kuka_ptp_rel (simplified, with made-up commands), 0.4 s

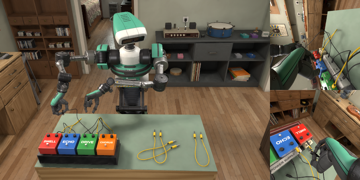R joints 118 62 -106 89 77 -83 97, 578 -373 192, 10 31 -95, 41 -88 -24, 0, tips 19 35 106, 20 55 108, 7 45 62, -10 43 56, -22 41 51. L joints 82 4 -78 89 42 -50 -23, 521 -228 172, 76 -11 -65, 13 99 -1, 16, tips 15 -25 124, 15 -69 125, 6 -43 74, -10 -40 66, -22 -39 59. Torso joints 262. Base. Camera 1599 117 992, -85 -5 -53, -4 100 -3

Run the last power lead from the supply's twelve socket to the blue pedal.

R: PTP_REL {A1 1.15, A2 12.16, A3 6.33, A4 8.76, A5 3.10, A6 15.00, A7 -13.10}
R: GRIP(0.0)
L: GRIP(16.1)
